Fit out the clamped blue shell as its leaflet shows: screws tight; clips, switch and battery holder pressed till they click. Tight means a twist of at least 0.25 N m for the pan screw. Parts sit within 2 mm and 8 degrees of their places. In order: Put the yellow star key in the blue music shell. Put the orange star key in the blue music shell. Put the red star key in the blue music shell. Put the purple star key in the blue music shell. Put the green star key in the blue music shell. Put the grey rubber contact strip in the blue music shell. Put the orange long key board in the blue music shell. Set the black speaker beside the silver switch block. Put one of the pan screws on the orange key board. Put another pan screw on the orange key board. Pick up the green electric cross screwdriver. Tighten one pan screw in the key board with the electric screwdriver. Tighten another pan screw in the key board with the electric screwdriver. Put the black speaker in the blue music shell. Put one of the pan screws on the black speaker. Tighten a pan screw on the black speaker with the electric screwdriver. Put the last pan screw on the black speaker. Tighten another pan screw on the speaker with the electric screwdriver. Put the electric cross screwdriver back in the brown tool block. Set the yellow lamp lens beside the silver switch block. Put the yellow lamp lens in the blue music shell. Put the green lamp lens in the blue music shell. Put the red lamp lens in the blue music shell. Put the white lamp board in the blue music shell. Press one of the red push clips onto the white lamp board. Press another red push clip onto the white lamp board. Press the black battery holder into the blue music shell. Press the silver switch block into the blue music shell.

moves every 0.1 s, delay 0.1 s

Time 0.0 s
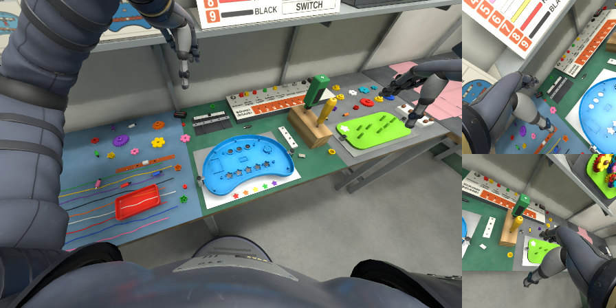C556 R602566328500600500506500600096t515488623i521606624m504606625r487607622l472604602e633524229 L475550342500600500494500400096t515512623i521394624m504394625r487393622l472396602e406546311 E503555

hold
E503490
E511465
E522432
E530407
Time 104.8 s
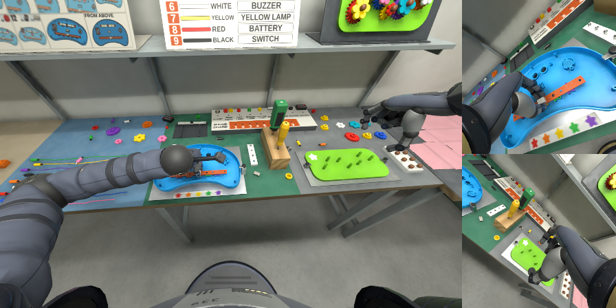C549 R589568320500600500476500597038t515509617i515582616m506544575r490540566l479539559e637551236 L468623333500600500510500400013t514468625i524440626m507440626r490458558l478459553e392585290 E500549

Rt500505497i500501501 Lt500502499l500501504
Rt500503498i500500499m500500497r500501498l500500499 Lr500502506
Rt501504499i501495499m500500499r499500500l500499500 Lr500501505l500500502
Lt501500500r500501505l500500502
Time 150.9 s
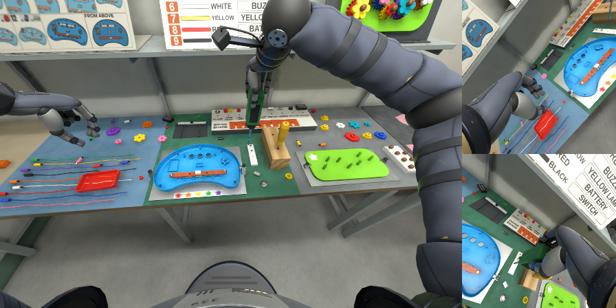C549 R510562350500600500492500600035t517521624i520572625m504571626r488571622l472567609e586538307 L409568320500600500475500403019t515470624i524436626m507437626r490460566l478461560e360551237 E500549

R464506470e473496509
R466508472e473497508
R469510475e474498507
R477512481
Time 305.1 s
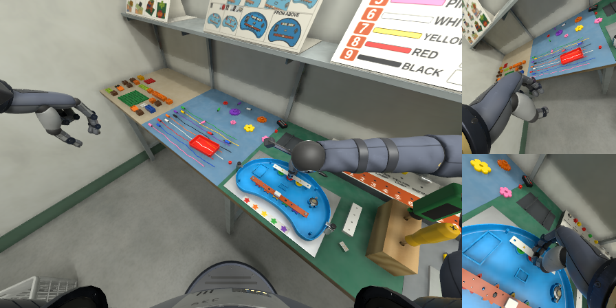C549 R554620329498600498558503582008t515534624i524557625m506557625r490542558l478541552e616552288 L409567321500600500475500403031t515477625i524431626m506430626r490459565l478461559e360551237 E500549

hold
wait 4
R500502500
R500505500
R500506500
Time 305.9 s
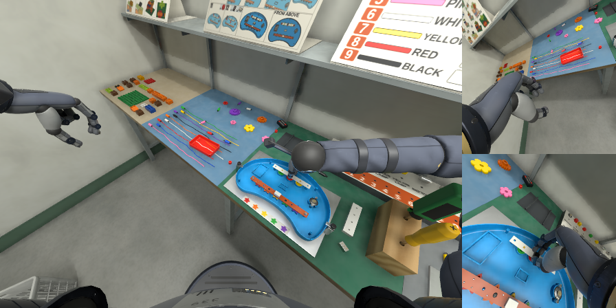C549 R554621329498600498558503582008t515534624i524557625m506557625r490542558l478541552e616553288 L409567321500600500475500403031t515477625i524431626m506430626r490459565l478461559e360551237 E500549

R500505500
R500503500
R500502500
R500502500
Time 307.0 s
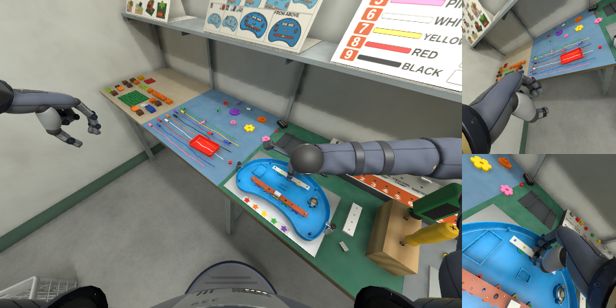C549 R554623329498600498558503582008t515534624i524557625m506557625r490542558l478541552e616554288 L409567321500600500475500403032t515477625i524429626m506431625r490459565l478461559e360551237 E500549

Lt500530499i494471499m499523463
Lt500527497i493475496m498517461
Lm500507472
Lt500508498i498494498
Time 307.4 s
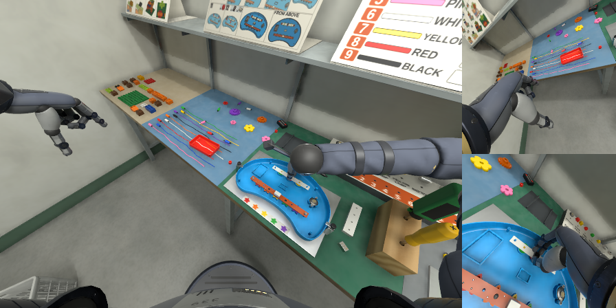C549 R554623329498600498558503582008t515534624i524557625m506557625r490542558l478541552e616554288 L409567321500600500475500403068t515510624i516396624m505457581r490459565l478461559e360551237 E500549

Li499499499m501500494
hold
Rt500503499i499498499m500498499 Lt500488501i499508501
Rt499500500i500499500m500499500 Lt500484501i499515501
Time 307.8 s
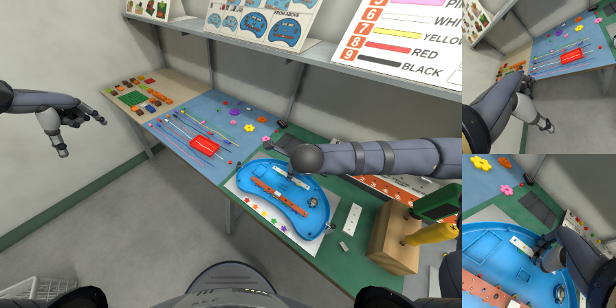C549 R554623329498600498558503582008t515534624i524557625m506557625r490542558l478541552e616554288 L409567321500600500475500403068t515510624i516397624m506457575r490459565l478461559e360551237 E500549

Rt500498500i500502500m500502500 Lt500485499i499517495
Rt500497500i500503500m500503500 Lt500490494i500515490
Rt500496500i500505500m500505500 Lt501489487i501513484
Rt500497500i500504500 Lt501490485i502510488
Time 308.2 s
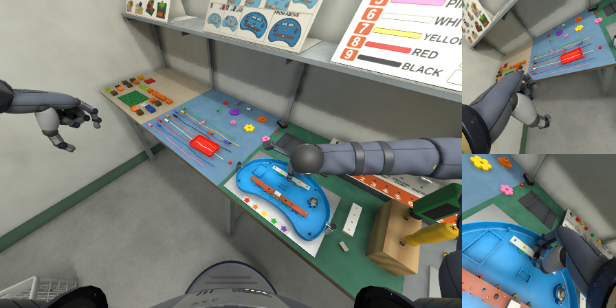C549 R554623329498600498558503582014t515530624i524559625m506560625r490542558l478541552e616554288 L408567321500600500475500403038t515491619i515419615m506457575r490459565l478461559e360551237 E500549

Rt500499500i500503500 Lt501490488i502510493
Ri500503500m500502500r500499502l500499501 Lt501488493i501509498
Rr500498503l500498503 Li500506499
Rr501497504l500499503 Lt501490499i500505500
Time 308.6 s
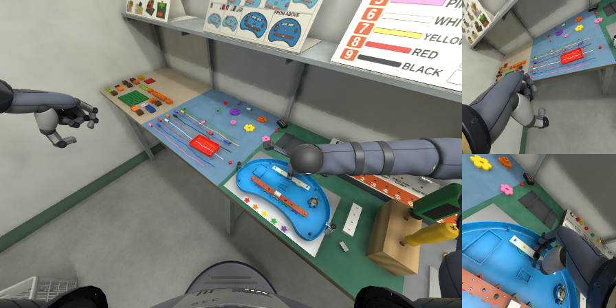C549 R554623329498600498558503582019t515529624i524563625m506563625r490541559l478540553e616554288 L408567321500600500475500403019t517477606i517430608m506457575r490459565l478461559e360551237 E500549

Rr501498504 Lt500497500i500501500
Rr500500502l500500502 Lt499503500i500503499m500500498r500500499l501500499
Rr500500502 Lt500503500i501503500m500499500r500500501l500500501
Rr500500502l500500502 Lt500498500i500503500
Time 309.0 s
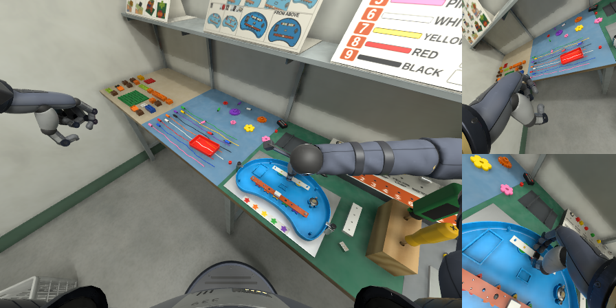C549 R554623329498600498558503582019t515529624i524564625m506563625r490540563l478540556e616554288 L409567321500600500475500403016t517476606i517433607m506457573r490459565l479461559e360551237 E500549

Rr500500502 Lm500500501l500500501
Rl501500502 Lt501496500
Rr500501502l501499502 Lt500499499i500503499m500500499r500500499l501500499
Rl500500501 Lt500499500i500501500m500499500r500501500l501500500
R500496500l500500501 L503501501500501500500t500500499i500502499m500500499r500500499l500500499
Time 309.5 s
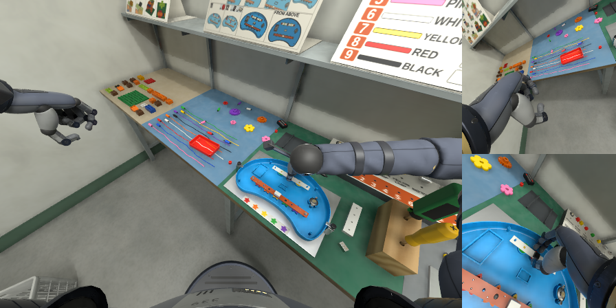C549 R554623329498600498558503582019t515529624i524564625m506563625r490540565l479540558e616554288 L409567321500600500475500403011t517472606i517435608m506457574r490459566l479461560e360551237 E500549

R500490499500499500500l500500501 L509504503500502500500t500499500i500499500m500500501r499500500l500500501
R505484500500496500500 L517509506500503500500
R512480502500492499500 L524514509501505500500
R521478504501487499500e523485470 L532519511501507500500
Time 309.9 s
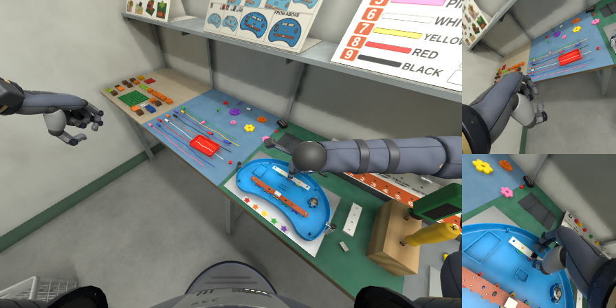C549 R554619329498600498556503583019t515529624i524564625m506563625r490540566l479539560e617552286 L412569322500600500473500404010t517471606i518435607m506457574r490460566l479461560e360551240 E500549

R530477507501484500500e529488457 L539523514501509500500r501500500
R535476505500482500500 L544525515501509500500
R535475500500482500500 L546526515501509499500l500500499
R532473494501481500500 L545526515501510499500
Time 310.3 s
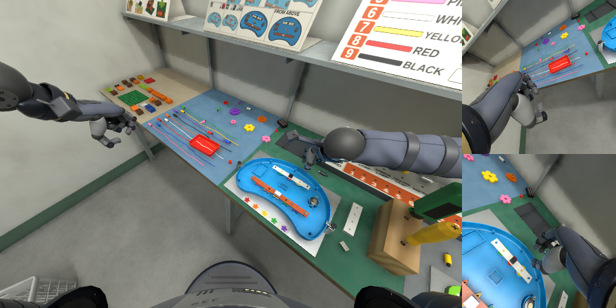C549 R566609331499600498536502593019t515529624i524564625m506563625r490540566l479539560e628547270 L428578328500600501461501408010t517471606i518435607m506456574r490460566l479461560e362553253 E500549

R530472488501481500500 L543526514501510499500e515507537
R529472484501481499500 L543525514501510500500
R527472482501482499500 L544525513501509500500
R527471479501484500500 L544527514501509499500
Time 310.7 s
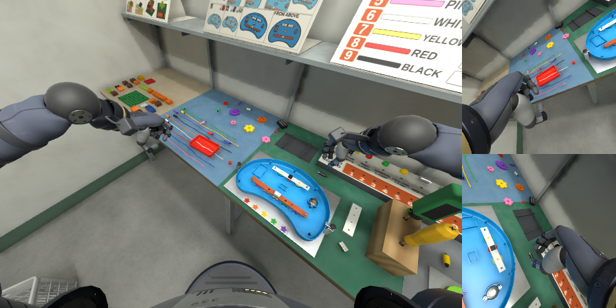C549 R581597325500600500506500600019t515529624i524564625m506563625r490540566l479539560e637552241 L450592335501600502446502416010t517471606i518435607m506456574r491460566l479461559e370560273 E500549

R528467477500488500500 L543528515501509499500
R528465475500493500500e499517466 L542527515502510499500
R527464474 L542526515501510499500e526513530
R525467475 L543526515501509499500
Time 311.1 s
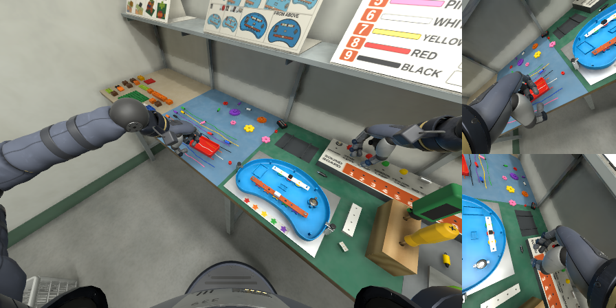C549 R592582315500600501491499600019t515529624i524564625m506563625r490540566l479539560e637558225 L468603341502600502435503424010t517471606i518435607m506456574r491460566l479461559e382567287 E500549

R522471478 L543526516502509499500
R518478483 L542529515501510499500
R514483488 L540530515501510499500
R510489492 L535531513501509499500
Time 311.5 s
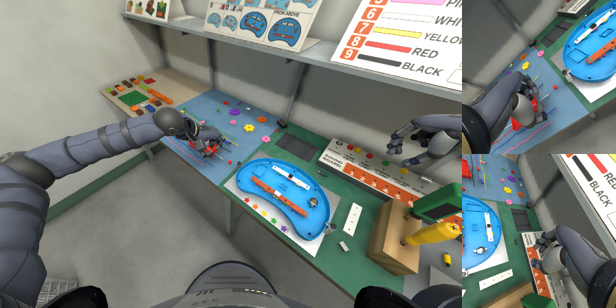C549 R601570307500600501491499600019t515529624i524564625m506563625r490540566l479539560e636561219 L487615348504600502425504434010t517471606i518435607m506456574r491460566l479461559e396574298 E500549

R506493495 L527532510501507499500
R503496497 L517528507501505499500
L508523504501504500500
L503516502501503500500
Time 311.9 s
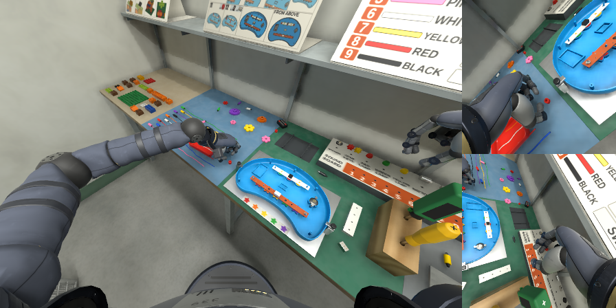C549 R603568305500600500491500600019t515529624i524564625m506563625r490540566l479539560e636561219 L497627351505600503419505442010t517471606i518435607m506456574r491460566l479461559e404580301 E500549

L500510500
L500505500
hold
hold
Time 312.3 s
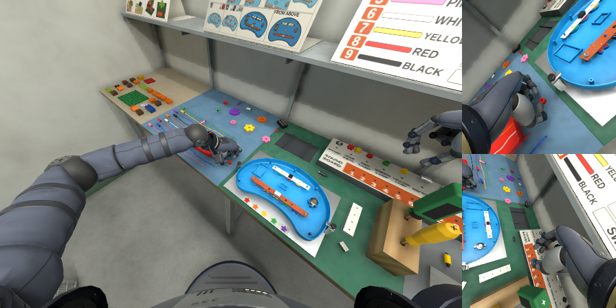C549 R603568305500600500491500600019t515529624i524564625m506563625r490540566l479539560e636561219 L498631352504600503417506444010t517471606i518435607m506456574r491460566l479461559e404581301 E500549

hold
L499500499
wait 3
L500501500
L499503500500501499500
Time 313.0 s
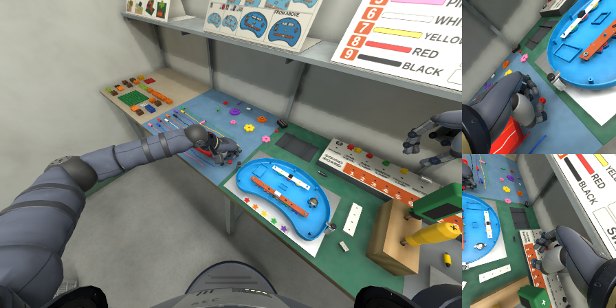C549 R603568305500600500491500600019t515529624i524564625m506563625r490540566l479539560e636561219 L498631351505600503417506444010t517471606i518435607m506456574r491460566l479461559e404582300 E500549

L500506499
L500507500500500500500
L500507500
L500506499
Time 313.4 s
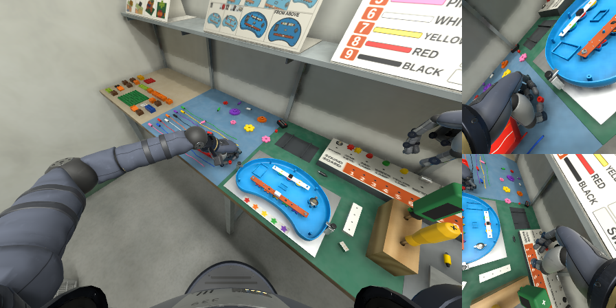C549 R603568305500600500491500600019t515529624i524564625m506563625r490540566l479539560e636561219 L498634351505600503417506444010t517471606i518435607m506456574r491460566l479461559e404583300 E500549

hold
hold
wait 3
Lt500495500i500504500
hold
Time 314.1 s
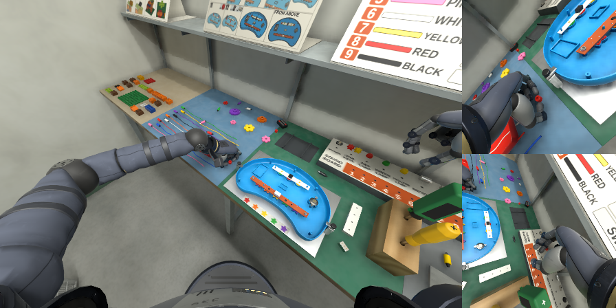C549 R603568305500600500491500600019t515529624i524564625m506563625r490540566l479539560e636561219 L498635351505600503417506444010t517471606i518435607m506456574r491460566l479461559e404583300 E500549

Li500505500
Li500505500
hold
Lt500503500i500501500
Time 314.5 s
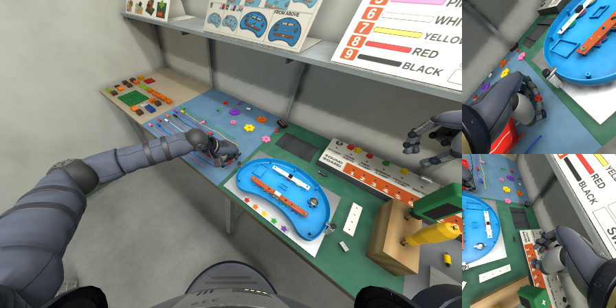C549 R603568305500600500491500600019t515529624i524564625m506563625r490540566l479539560e636561219 L498635351505600503417506444003t517466606i518440608m506456574r491460566l479461559e404583300 E500549

Lt501500499i501502499m500500498r499500499l500500499
Lm500500497r500500497l501500497
L500497500t501497499i501503498m500500497
L499490500i500503499m500500497r500500497
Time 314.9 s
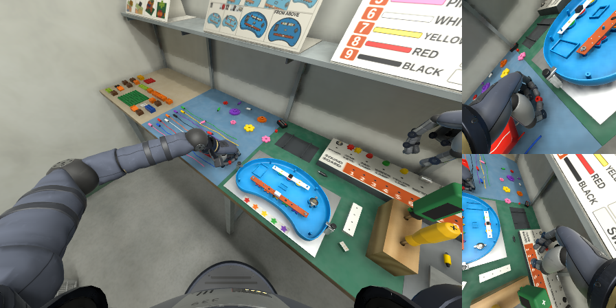C549 R603568305500600500491500600019t515529624i524564625m506563625r490540566l479539560e636561219 L498635351505600503417506444003t518467606i519441608m506456572r490460564l479461558e404583300 E500549

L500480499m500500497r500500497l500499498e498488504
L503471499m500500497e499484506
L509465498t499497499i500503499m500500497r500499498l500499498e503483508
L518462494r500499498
